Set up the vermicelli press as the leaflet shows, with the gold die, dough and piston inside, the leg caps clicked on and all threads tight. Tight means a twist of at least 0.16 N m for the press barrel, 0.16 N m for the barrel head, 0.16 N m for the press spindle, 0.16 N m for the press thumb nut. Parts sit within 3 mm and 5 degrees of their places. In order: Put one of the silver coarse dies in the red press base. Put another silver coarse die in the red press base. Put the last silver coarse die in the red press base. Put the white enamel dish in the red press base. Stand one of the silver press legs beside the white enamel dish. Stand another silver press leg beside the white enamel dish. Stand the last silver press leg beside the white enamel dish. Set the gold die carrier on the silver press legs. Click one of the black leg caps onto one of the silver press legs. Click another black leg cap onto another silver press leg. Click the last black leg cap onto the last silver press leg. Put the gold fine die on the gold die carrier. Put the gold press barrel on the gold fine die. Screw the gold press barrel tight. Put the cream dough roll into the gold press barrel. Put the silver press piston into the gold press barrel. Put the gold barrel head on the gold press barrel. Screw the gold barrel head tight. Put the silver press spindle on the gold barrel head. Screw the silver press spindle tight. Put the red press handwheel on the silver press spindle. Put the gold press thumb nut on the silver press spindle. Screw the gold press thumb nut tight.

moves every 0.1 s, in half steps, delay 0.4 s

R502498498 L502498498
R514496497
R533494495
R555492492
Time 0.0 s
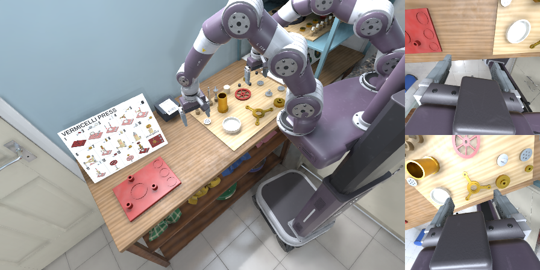C553 R549686477500600501591500541094e595585448 L475675404501600500591499542094e519565390

R578490488
R592486486
R598486484
R598486486
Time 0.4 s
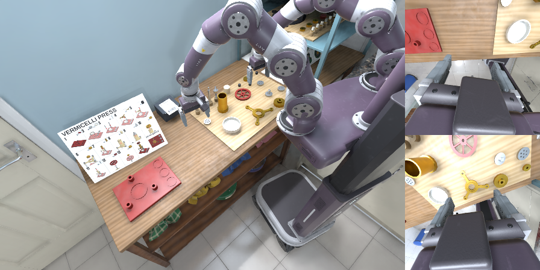C553 R558685475499600501591500541094e599581448 L475675404501600500591499542094e519565390

R594486486
R580488488
R559492490
R535496494
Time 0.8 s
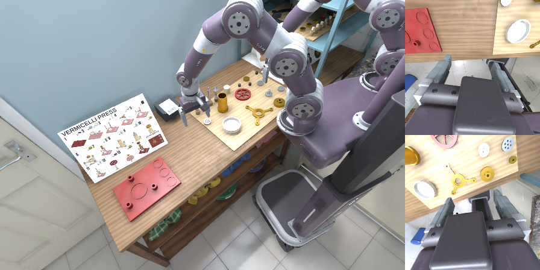C553 R576683473499600501591501541094e610571446 L475675404501600500591499542094e519565390

R514498497
hold
hold
hold
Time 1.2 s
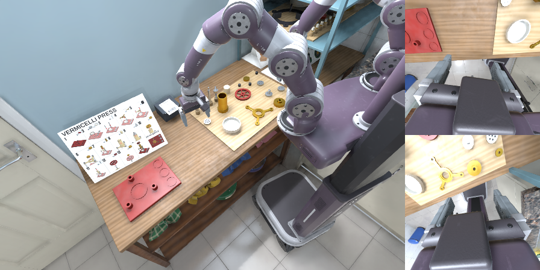C553 R588682470499600501591500541094e617566445 L475675404501600500591499542094e519565390

hold
R504498498
R506498499
R506498499
hold
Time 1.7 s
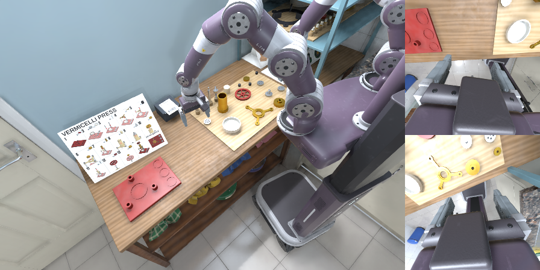C553 R589682470500600501591500541094e617566445 L475675404501600500591499542094e519565390

hold
B497502495
R502498498 B489507482
B478513464
B470519450
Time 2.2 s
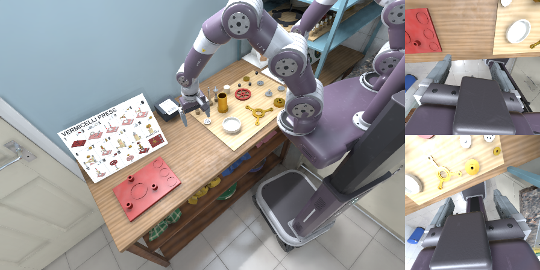C553 R589682470500600501591500541094e617566445 L475675404501600500591499542094e519565390

L503496490 B465522443
B465522444
B471518451
B480513465
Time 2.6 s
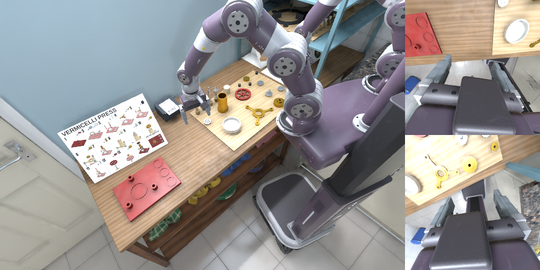C553 R595682465500600500594500534094e622566434 L477675408501600499594500535094e519565389

B490506483
B499501491
B502500483
B503501469
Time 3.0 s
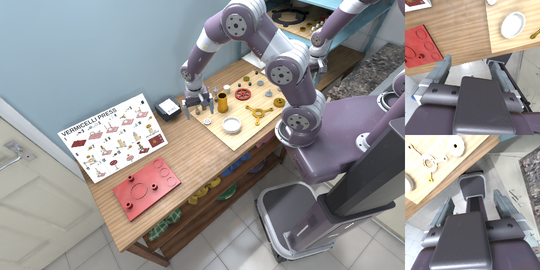C553 R606681449500600501598500518094e627566418 L479675412501600500598499519094e519565389

B503501456
B504501446
B505502437
B505502431
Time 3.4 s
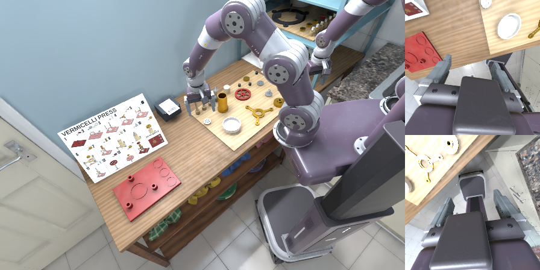C553 R610682450500600500599500514094e631566417 L482675419501600500599500514094e521565394

B506502426
B506502426
B505502429
B505501434
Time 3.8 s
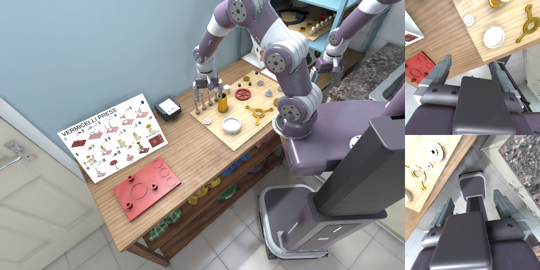C553 R625681450500600501600500496094e641566414 L493675441501600500600499497094e528565412

B505501440
B504501451
B503501463
B502501476
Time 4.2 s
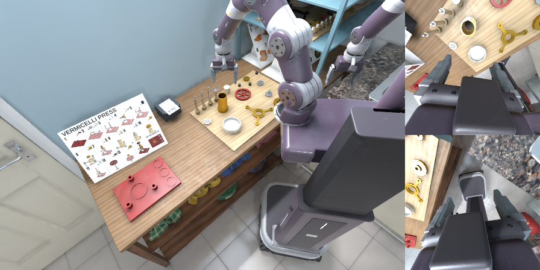C553 R644682447500600500597500475094e651566408 L514675467500600499597499475094e541565430

B500501489
hold
hold
hold
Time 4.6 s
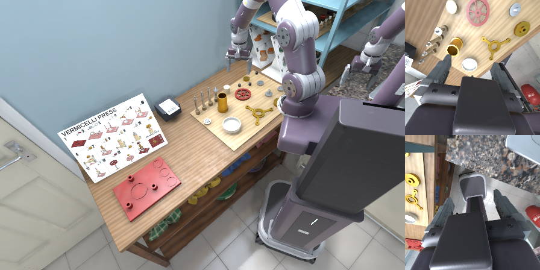C553 R656682443500600500592500461094e657566404 L530675481500600499592500462094e550565439

hold
L513510509500496500500
L524526523500490500492
L536544540500486500500
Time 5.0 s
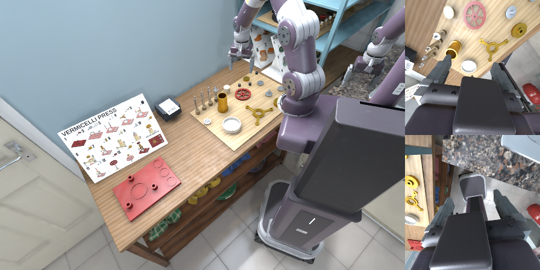C553 R656681442500600501592500461094e657566404 L530675481500600499592499461094e550565439

L549558553502482500488
L556564558502478500500
L558566560502476500494
L558566560502478500500
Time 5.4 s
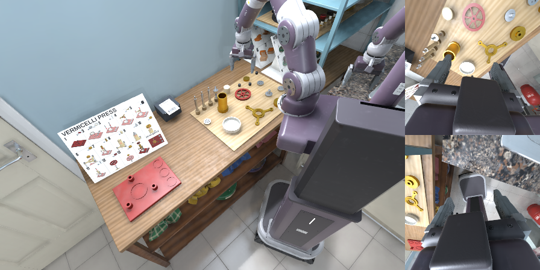C553 R656681442500600500592500461094e657566404 L534679485500600499594499466086e551570445

L560568561502478500494
L560568563504476500500
L558568562504476498494
L558566562504478498500
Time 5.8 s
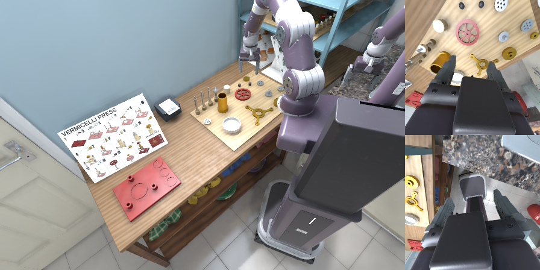C553 R657681442500600500592500461094e657566404 L547695500500600498599500484074e557583459

L558568560502478500496
L554570558502478500500
L547570551504480500500
L532556536504486500500
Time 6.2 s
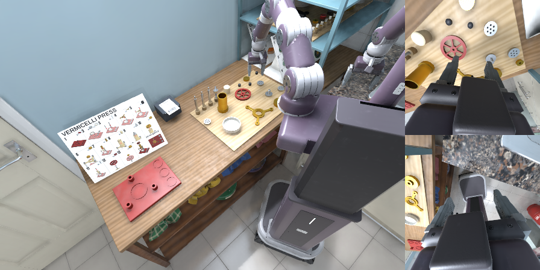C553 R656681442500600501592500461094e657566404 L558709512500600499600500499062e564601469

L518538518504492498500
L510520505
hold
hold
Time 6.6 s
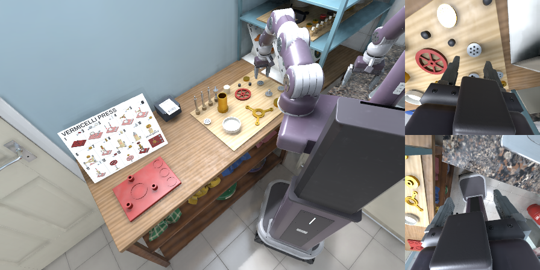C553 R657682442500600501592500461094e657566404 L569725524499600498599501515058e570621474

hold
hold
L500496498
hold
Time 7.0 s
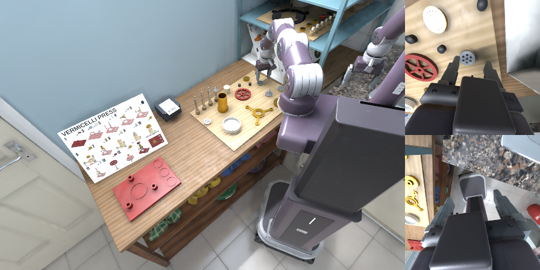C553 R656681442500600500592500461094e657566404 L571729525500600500599500517058e571624474

L502494496
L502496496
hold
hold
L489510493
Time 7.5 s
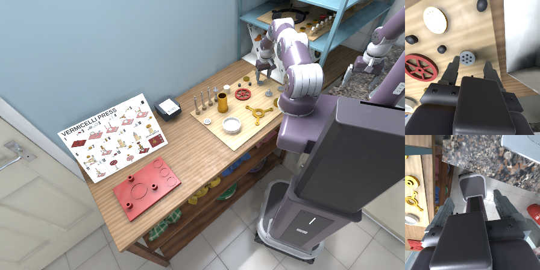C553 R656681442500600500592500461094e657566404 L571728526500600500599500517058e571624474

L479524488
L485530490
L494526495
L498514496
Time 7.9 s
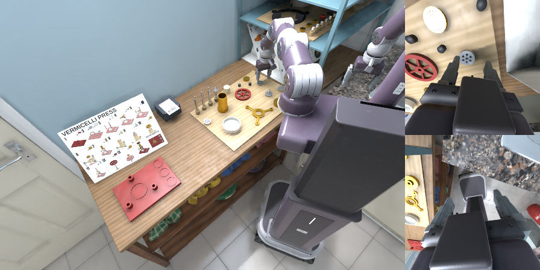C553 R657681442500600500592500461094e657566404 L569730525500600500599500517058e570625474

hold
L500498496
L500498496500500502472
hold
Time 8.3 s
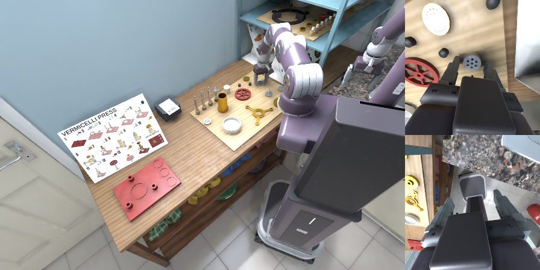C553 R656681442500600500592500461094e657566404 L568735524500600500599500517058e569629474

hold
hold
hold
hold
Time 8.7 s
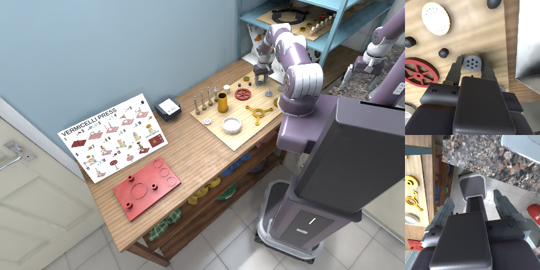C553 R656681442500600500592500461094e657566404 L568735524499600500599501517041e569629474

L500478498500498500500
L499460494500496500500
L490460483500494500500
L477470467500490500500
L459480445500484500500
L445486426500482500500
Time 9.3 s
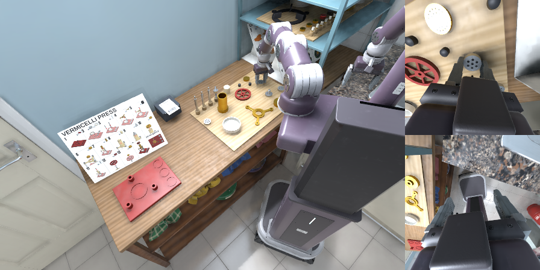C553 R656682442500600500592500461094e657566404 L567731524499600500598501519041e569625474

L437490415500480500500
L435490411498478500500
L433490409498476500500
L433492411498476500500
